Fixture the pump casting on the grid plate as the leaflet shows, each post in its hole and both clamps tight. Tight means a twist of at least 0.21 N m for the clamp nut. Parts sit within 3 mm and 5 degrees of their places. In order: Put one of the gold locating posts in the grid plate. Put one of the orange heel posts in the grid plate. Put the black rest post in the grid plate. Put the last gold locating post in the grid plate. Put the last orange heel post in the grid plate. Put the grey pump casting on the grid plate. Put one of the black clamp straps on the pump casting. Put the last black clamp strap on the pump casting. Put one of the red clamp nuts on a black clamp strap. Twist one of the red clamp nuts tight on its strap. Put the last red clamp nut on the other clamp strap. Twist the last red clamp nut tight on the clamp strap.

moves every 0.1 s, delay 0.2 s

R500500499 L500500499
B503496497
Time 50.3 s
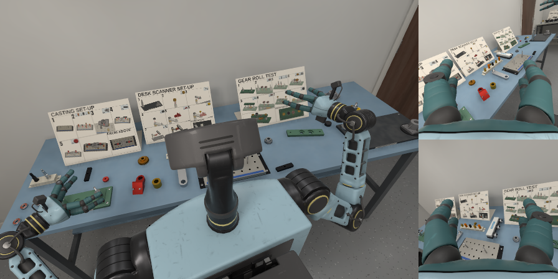C542 R570618430445507583581528551112t519434631i519566631m481566631r481434631e594680346 L385643358554507584581522446111t519566631i519434631m481434631r481566631e403686276

B509486488
B518473478
B525461469
B529454464
R504502504 B529453462
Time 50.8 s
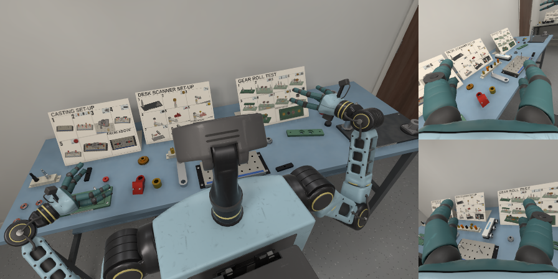C542 R580617432449507586583527548112t519434631i519566631m481566631r481434631e599680349 L392643369558506581579522442111t519566631i519434631m481434631r481566631e406686285

B526459466
B520468474
B512481485
L495500495
hold
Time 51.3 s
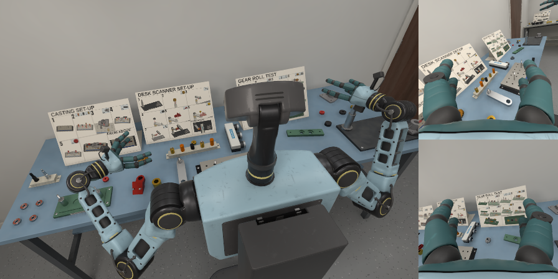C542 R613619444459507591588528538112t519434631i519566631m481566631r481434631e621680356 L419643402567508574571522433111t519566631i519434631m481434631r481566631e421686316

hold
hold
hold
hold
hold
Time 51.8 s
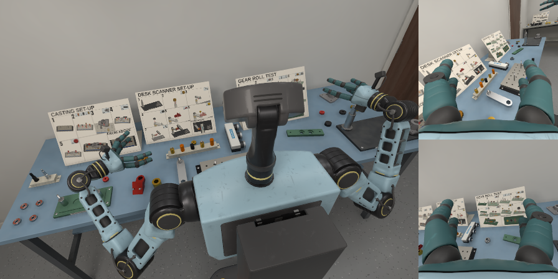C542 R612618443459507591588528538112t519434631i519566631m481566631r481434631e622680357 L418643402567507574571522433111t519566631i519434631m481434631r481566631e423686319

hold
L501506510498500500500t500495500i500505500m500505500r500495500
L505513523495499501500t500488500i500512500m500512500r500488500
L508519536489497502500t500488500i500512500m500512500r500488500
L510523543483495504500t500489500i500511500m500511500r500489500
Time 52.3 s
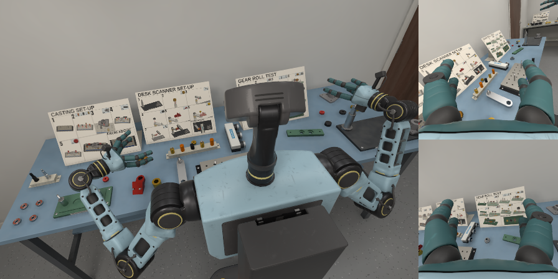C542 R613618443459507591588528538112t519434631i519566631m481566631r481434631e622680357 L419643404567508574571521433110t519563631i519437631m481437631r481563631e423686319

L510525545479492505500t500489500i500511500m500511500r500489500
L510525545477491505500t500489500i500511500m500511500r500489500
L510524544476489505500t500489500i500511500m500511500r500489500
L510524545476488506500t500489500i500511500m500511500r500489500
L510524545476486506500t500489500i500511500m500511500r500489500
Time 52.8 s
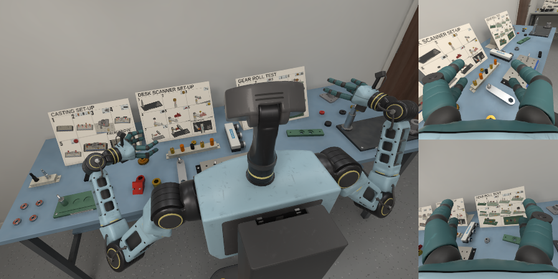C542 R613618443459507591588528537112t519434631i519566631m481566631r481434631e622680357 L421652419562525574574510434076t519545631i519453631m481453631r481547631e415681322

L509524544477485507500t500488500i500511500m500511500r500489500
L509525543477484507500t500493500i500512500m500512500r500488500e480471535
L509525543479483507500t500494500i500505500m500505500r500495500
L508526543480482507500i500506500m500506500r500494500
L508527542481481507500t500496499i500505499m500505499r500495499
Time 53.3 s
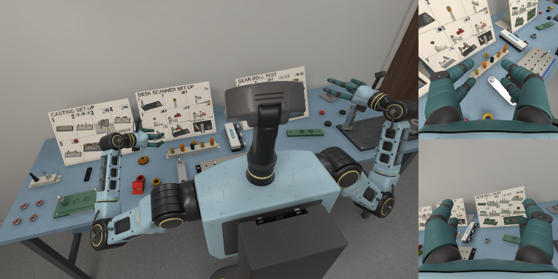C542 R613618443459507591588528537112t519434631i519566631m481566631r481434631e622680357 L425662437548553570584495446043t519529631i519469632m481469632r481531632e404669332

L508529541481480508500t500491498i500513497m500513497r500487497
L509530540482480508500t500499500i500502500m500502500r500498500
L510533539484479509500t500502500
L510535537485479510500t500504501
L509539533487480510500
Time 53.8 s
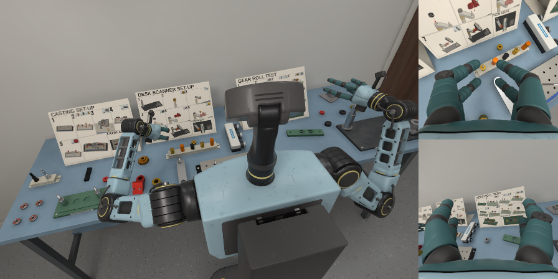C542 R613618443459507591588528537112t519434631i519566631m481566631r481434631e622680357 L427675455525576560596491472027t519522631i519478630m481478630r481522630e405665351

L508542527489482509500
L506542519493486507500i500499500m500499500r500501500e524508522
L504539511496491505500
L502528505
hold
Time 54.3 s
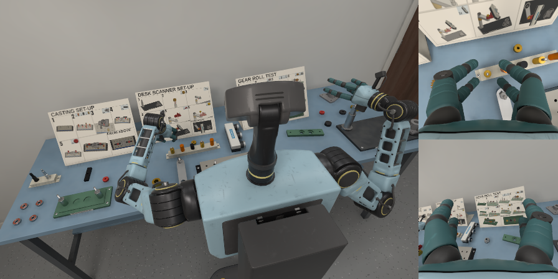C542 R613618443459507591588528537112t519434631i519566631m481566631r481434631e622680357 L429690467505586550600498495033t519525631i519476631m481476631r481524631e414665367

hold
hold
hold
hold
hold
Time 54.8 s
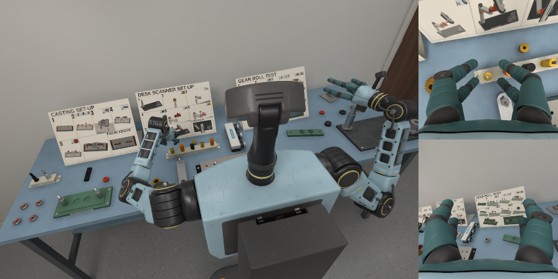C542 R613618443459507591588528538112t519434631i519566631m481566631r481434631e622680357 L430697468500587549600500499033t519525631i519475631m481475631r481525631e416667368

hold
L499499498
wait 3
L500507501t500499499i500502499m500502499r500498499
L500515503t500499500i500501500m500501500r500499500
L500523503i500501500m500501500r500499500
L499527503
L499525501
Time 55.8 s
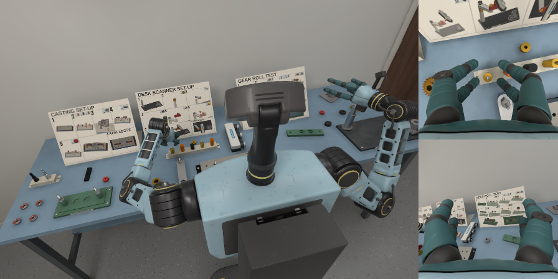C542 R613618443459507591588528538112t519434631i519566631m481566631r481434631e622680357 L429699469500587549600500499031t519524631i519476631m481476631r481524631e417667368

L499520500
L499513499
hold
hold
hold
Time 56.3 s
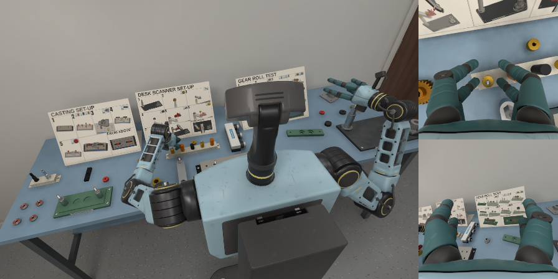C542 R613618443459507591588528538112t519434631i519566631m481566631r481434631e622680357 L429708469500587549600500499031t519524631i519476631m481476631r481524631e418669367

hold
L500501499t500495500i500505500m500505500r500495500
hold
Lt500495500i500505500m500505500r500495500
Lt500495500i500505500m500505500r500495500
L500500499t500495500i500505500m500505500r500495500
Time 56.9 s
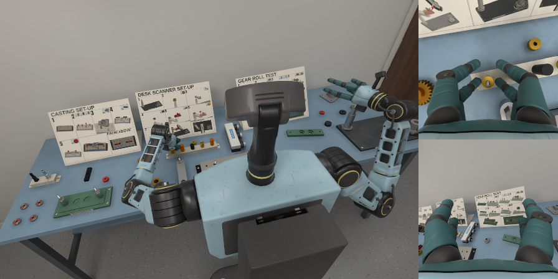C542 R613618443459507591588528538112t519434631i519566631m481566631r481434631e622680357 L429708469500587549600500499023t519520631i519480631m481480631r481520631e418670367

Lt500495500i500505500m500501500r500495500
Lt500495500i500505500r500500499
Lt500495500i500505500
Lt500495500i500505500r500501500
Lt500495500i500505500m500501500
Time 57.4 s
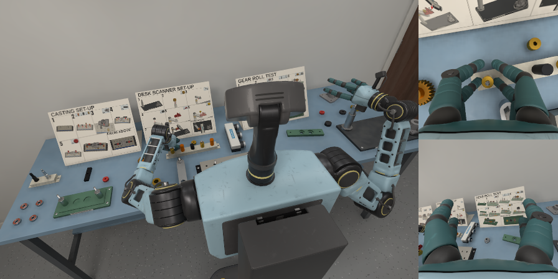C542 R613618443459507591588528538112t519434631i519566631m481566631r481434631e622680357 L429709469500587549600500499008t519512631i519487631m481481632r481517631e418670367

Lt500494500i500505500
Lt500496500i500505500
Lt500498498i500504498m500506498r500494498
Lt500498498i500504497m500507498
hold
hold
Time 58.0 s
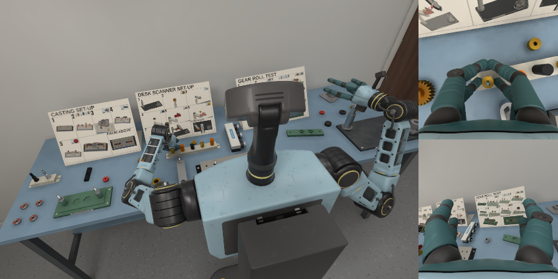C542 R613618443459507591588528538112t519434631i519566631m481566631r481434631e622680357 L429709469500587549600500499000t519506631i519493631m481482631r481517631e418670367

L499498499
L499495499
L499486499
L501476498
L505468496
L512466492500501500500e499495503
L525468486500504500500
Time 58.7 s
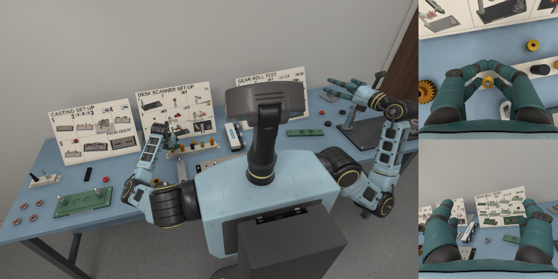C542 R613618443459507591588528538112t519434631i519566631m481566631r481434631e622680357 L429707469500587549600500499000t519506631i519493630m481483631r481517631e418669367

L539472480500507500500
L551478474500510499500
L560483469500512499500
L565489466500514499500
L568493464500515500500e511511500
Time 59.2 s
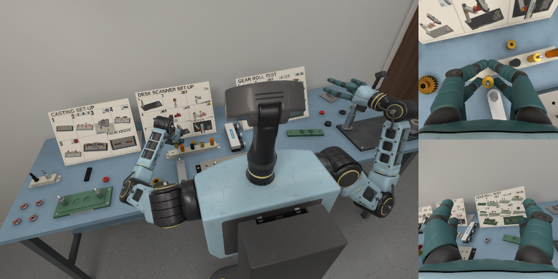C542 R613618443459507591588528538112t519434631i519566631m481566631r481434631e622680357 L440694465503587549600501493000t519506631i519493630m481483631r481517631e417668367

L568496464500516500500e514512501
L568498465499516500500e517512504
L568500465499515499500e518511506
L569500464499515499500e521511508
L569500464499515499500e523510509
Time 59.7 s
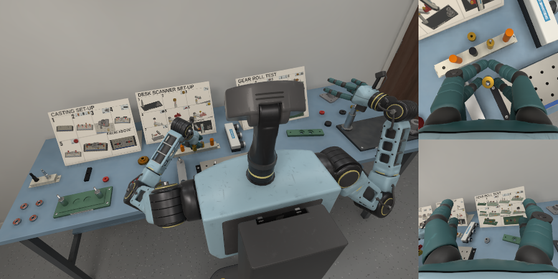C542 R613618443459507591588528538112t519434631i519566631m481566631r481434631e622680357 L466691453512587548597501474000t519506631i519493630m481483631r481517631e420672367

L568500464500516500500e526509510
L568502465499516500500e528508511
L567504465499515500500e530508511
L565507466499514500500e532508510
L562510467500513499500e531509507
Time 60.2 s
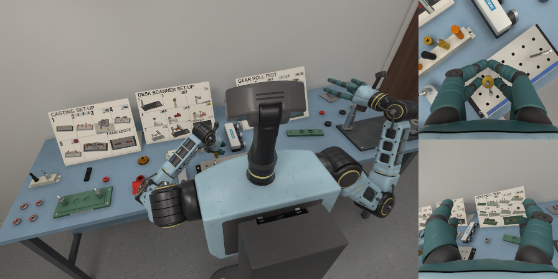C542 R613618443459507591588528537112t519434631i519566631m481566631r481434631e622680357 L493691440521587544590501455000t519506631i519493630m481483631r481517631e429676370

L553514472500510499500e528509504
L541518477500507499500e522509500
L526523484e513509496
L514525490e506508493
L506519495e501506494
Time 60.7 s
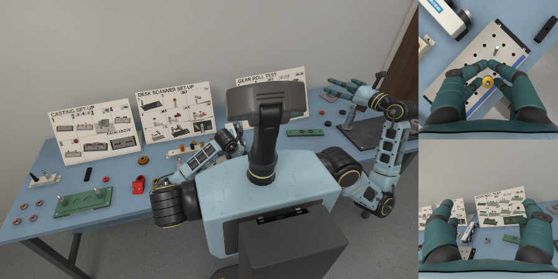C542 R613618443459507591588528537112t519434631i519566631m481566631r481434631e622680357 L517696430528587540582501442000t519506631i519493630m481483631r481517631e441679373

L502511497500501500500e500503496
hold
L499501499
hold
hold
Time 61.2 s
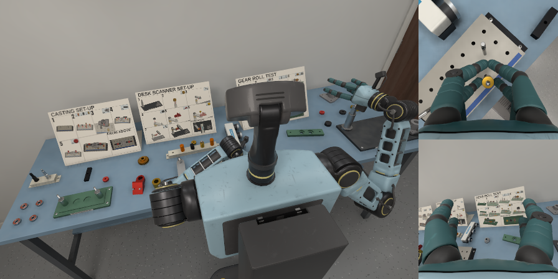C542 R613618443459507591588528538112t519434631i519566631m481566631r481434631e622680357 L521703428529587540580500441000t519506631i519493630m481483631r481517631e442681372

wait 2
L499499502
L499499505500500501500
L500500506
L500502503
L500504501
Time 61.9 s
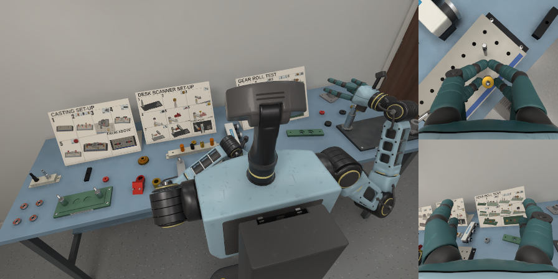C542 R613618443459507591588528538112t519434631i519566631m481566631r481434631e622680357 L521703429528588539580501440000t519506631i519493630m481483631r481517631e442681372

L499506499
L499508499
L499509499
L499510499
L499511499
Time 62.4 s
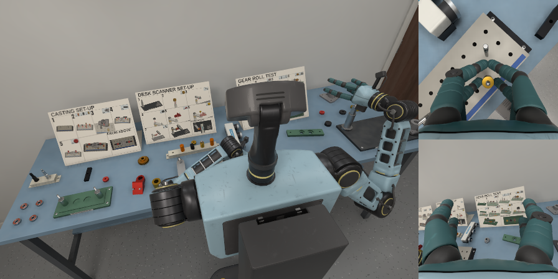C542 R613618443459507591588528538112t519434631i519566631m481566631r481434631e622680357 L521705430528588539580501440000t519506631i519493630m481483631r481517631e442681372

hold
hold
hold
hold
hold
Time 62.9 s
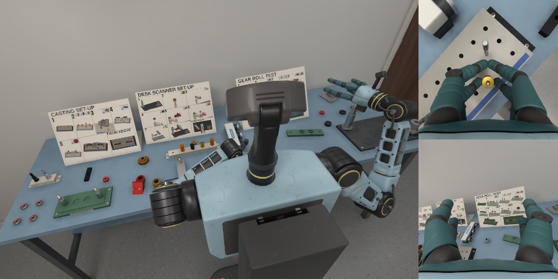C542 R613618443459507591588528538112t519434631i519566631m481566631r481434631e622680357 L521709430528588539580501440000t519506631i519493630m481483631r481517631e442682371

Li500503499
L499498499t500503500i500498500m500502499r500498499
Lt500512501i500489501m500497500r500504500
Lt500517501i500483501m500493500r500507500
Lt500515500m500493500r500508500
L499496499r500505500
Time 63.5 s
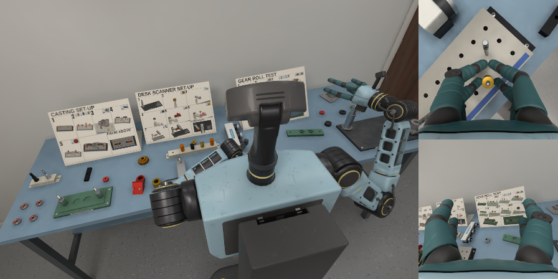C542 R613618443459507591588528538112t519434631i519566631m481566631r481434631e622680357 L521708430528588539580501440004t519510631i519490631m481482631r481518631e442682371

L499488499
L499478499
L498472500e504495508
L494472502
L485477507500499500500
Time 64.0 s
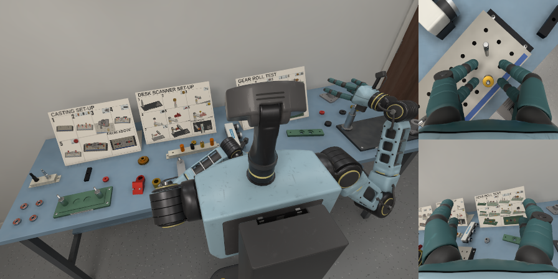C542 R613618443459507591588528538112t519434631i519566631m481566631r481434631e622680357 L521706430528588539580501440033t519525631i519476631m481475631r481525631e442681372

L473483514500498500500
L459488522500496500500
L448490529501493499500
L442491533501491499500e472492494
L438492535501489499500e474492493
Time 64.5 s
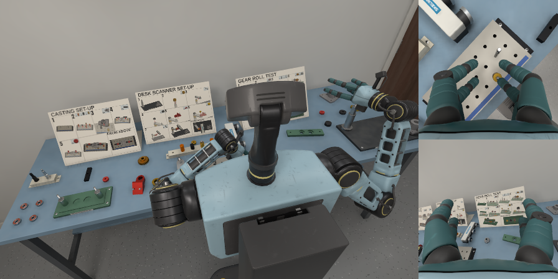C542 R613618443459507591588528538112t519434631i519566631m481566631r481434631e622680357 L514697433527588540581501442033t519525631i519475631m481475631r481525631e439678374

L437493536501489500500
L436494536501489500500
L436495536501489500500
L436495536501488500500
L436495536501488500500
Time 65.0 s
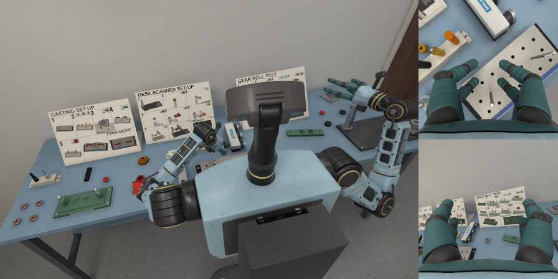C542 R613618443459507591588528538112t519434631i519566631m481566631r481434631e622680357 L490694446523587543588500453033t519525631i519475631m481475631r481525631e428675371

L436495536501488500500e487489500
L436496536501489500500e490490501
L437497535501489499500
L441498533501490500500
L446500530501491500500
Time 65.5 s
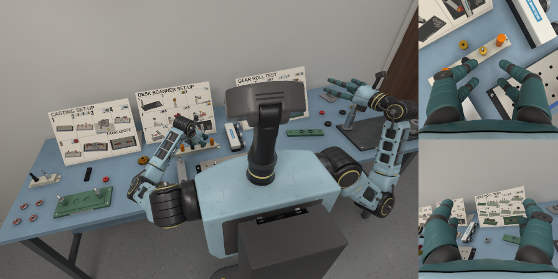C542 R613618443459507591588528538112t519434631i519566631m481566631r481434631e622680357 L468693459517587547594500465033t519525631i519475631m481475631r481525631e422670370

L457503524501493500500
L467508518501495500500
L480518510
L490528504
L496533501
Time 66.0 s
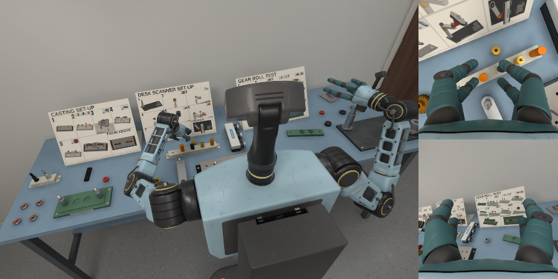C542 R613618443459507591588528538112t519434631i519566631m481566631r481434631e622680357 L446693471512587549597499477033t519525631i519475631m481475631r481525631e420666373

L498531500
L499521499
hold
L500505498
hold
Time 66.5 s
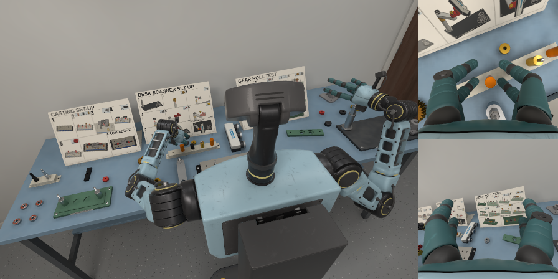C542 R613618443459507591588528538112t519434631i519566631m481566631r481434631e622680357 L442704473511586549598500478033t519525631i519475631m481475631r481525631e421668371

hold
hold
L501500498t500495500i500506500m500506500r500495500
L503500497
Lt500495500i500506500m500506500r500495500
Lt500495500i500506500m500506500r500495500
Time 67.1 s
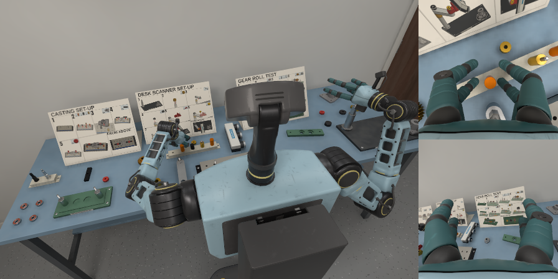C542 R613618443459507591588528538112t519434631i519566631m481566631r481434631e622680357 L443706473511586549598500478031t519524631i519476631m481476631r481524631e421669371

Lt500495500i500506500m500506500r500495500
L500500499t500495500i500506500m500506500r500495500
Lt500495500i500506500m500501500r500500499
Lt500495500i500506500m500500499r500500499
Lt500495500i500506500
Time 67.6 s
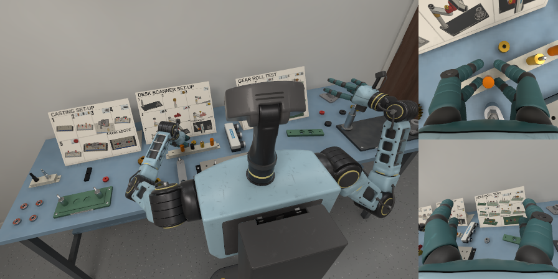C542 R613618443459507591588528538112t519434631i519566631m481566631r481434631e622680357 L443706472511586549598500478013t519515631i519486631m481483632r481518632e421669371

Lt500495500i500506500
Lt500495500i500505499r500501500
Lt500495500
Lt500498499i500504498m500505498r500496499
Li500506497m500506498r500495499
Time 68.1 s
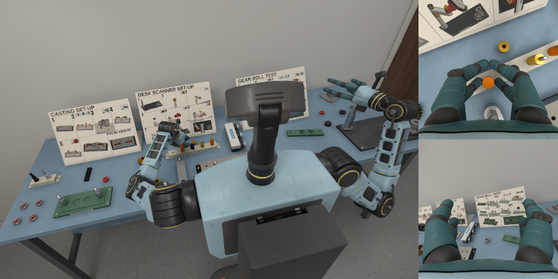C542 R613618443459507591588528538112t519434631i519566631m481566631r481434631e622680357 L443706472511586549598500478000t519508631i519494631m481482631r481519631e421669371

Lr500495499
Lt500497499i500506498m500506499r500494499
L499498498
L499495498
L500486499
L500476499e501496504
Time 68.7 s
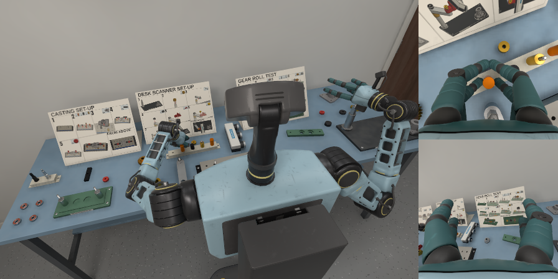C542 R613618443459507591588528538112t519434631i519566631m481566631r481434631e622680357 L443706472511586549598500478000t519507631i519495631m481484631r481518631e421669371

L500469499
L503466498
L511470495
L522474491500502500500
L537477485500504500500t500498498
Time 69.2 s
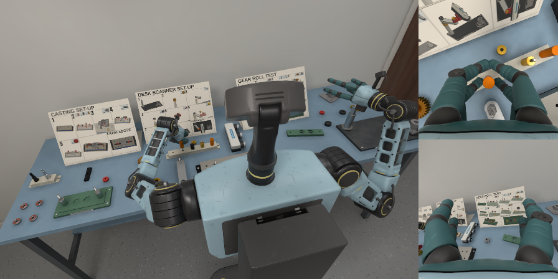C542 R613618443459507591588528538112t519434631i519566631m481566631r481434631e622680357 L444698472511586550598500478000t519507631i519495631m481484631r481518631e421667372

L549478481500508500500
L559479478500511500500t500498499i500505498
L564480476500514500500i500504498
L566481475500515499500e519503512
L567481475500516499500e522502513
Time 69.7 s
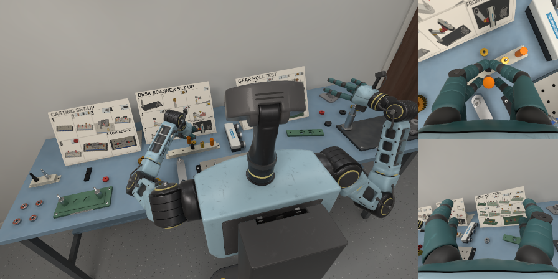C542 R613618443459507591588528538112t519434631i519566631m481566631r481434631e622680357 L455689468513586549597500474000t519508630i519495631m481484631r481518631e422666374

L567481475500516499500e525501515
L567481475500516500500e526499516
L567482475500516500500e528497517
L567482475500516500500e530495518
L567482475500516500500e533494518
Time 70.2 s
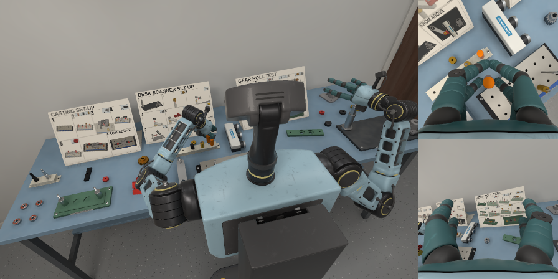C542 R613618443459507591588528537112t519434631i519566631m481566631r481434631e622680357 L484681459524586545588500453000t519508631i519495631m481484631r481518631e430667379

L567482475500516500500e535492517
L566482475500516500500t500498499e537490517
L566483475499516499500e539490515
L564485475499516499500
L560487477499515499500
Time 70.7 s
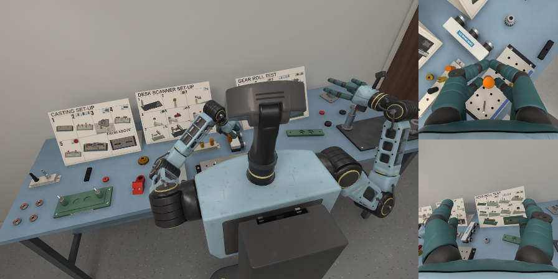C542 R613618443459507591588528537112t519434631i519566631m481566631r481434631e622680357 L509675452531586540578501437000t519508631i519495631m481484631r481518631e442664386

L552490479500513500500i500503498
L542495483500510500500
L528507488501508499500
L516521493500506499500
L506538496e499519490
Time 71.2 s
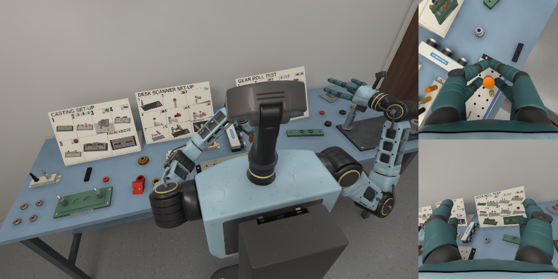C542 R613618443459507591588528537112t519434631i519566631m481566631r481434631e622680357 L535670444538587532563500422000t519508631i519495631m481484631r481518631e456660391

L501551498500503499500e496525486
L499559499e494528483
L499560499
L499553498
L498543498
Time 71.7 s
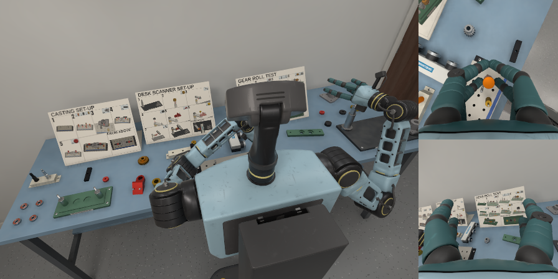C542 R613618443459507591588528538112t519434631i519566631m481566631r481434631e622680357 L539685443541586529558500419000t519508631i519495630m481484631r481518631e456666388

L498528498
L499515498
hold
hold
L499500499
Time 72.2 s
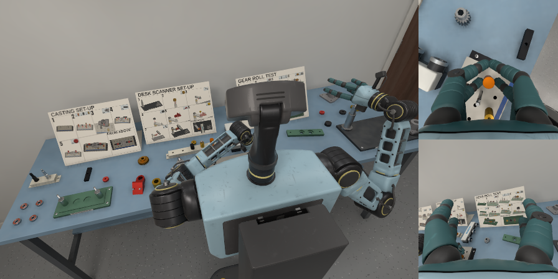C542 R613618443459507591588528538112t519434631i519566631m481566631r481434631e622680357 L539700442541586529558500419000t519508631i519495630m481484631r481518631e455672384

hold
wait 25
L500499500499500501500
L500499502498500501500
hold
L500499501
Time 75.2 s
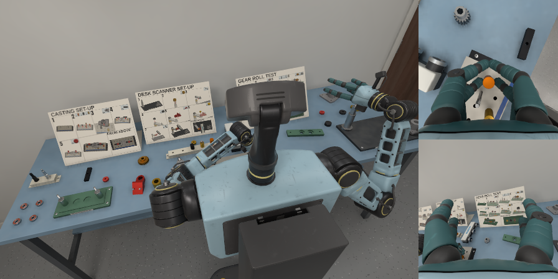C542 R613618443459507591588528538112t519434631i519566631m481566631r481434631e622680357 L539701442541586529558500419000t519508631i519495630m481484631r481518631e455672384

L500501500
L500504499
L499508499
L499510499
L499511499
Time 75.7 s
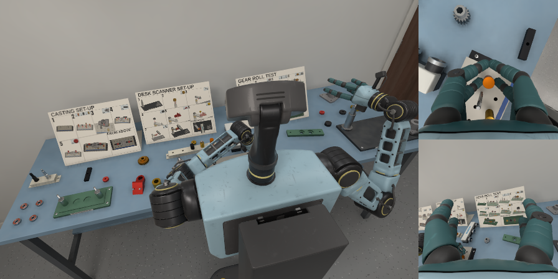C542 R613618443459507591588528538112t519434631i519566631m481566631r481434631e622680357 L539702443541587528558499419000t519508631i519495630m481484631r481518631e456671384

L499510499
L499508499
hold
hold
hold
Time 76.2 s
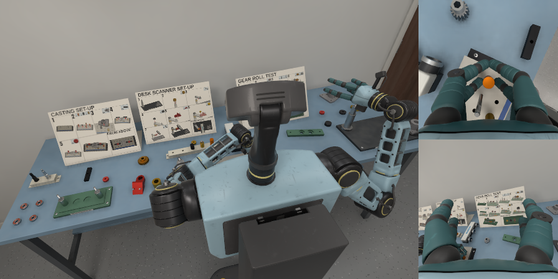C542 R613618443459507591588528538112t519434631i519566631m481566631r481434631e622680357 L539706443541587528558499419000t519508631i519495630m481484631r481518631e456672383

hold
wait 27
L499499499t500500499i500501499m500504498r500496498
L499498499t500508500i500491500m500498499r500501499
Lt500516501i500482501m500493500r500505500
Lt500516501i500480501m500492500r500506500
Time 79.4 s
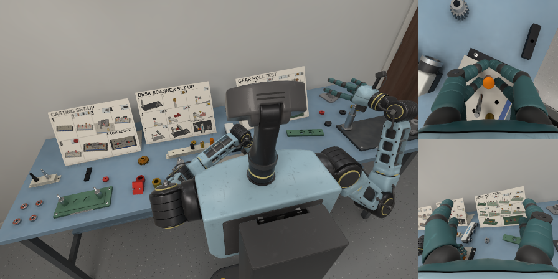C542 R613618443459507591588528538112t519434631i519566631m481566631r481434631e622680357 L539706443541587528558499419000t519509630i519494630m481484631r481518631e456673383

L500498499i500486500m500493500r500506500
L500496499r500503500
L500486499t500501500i500498500
L499475498t500499500e503494505
L499465498t500499500i500501500e504491507
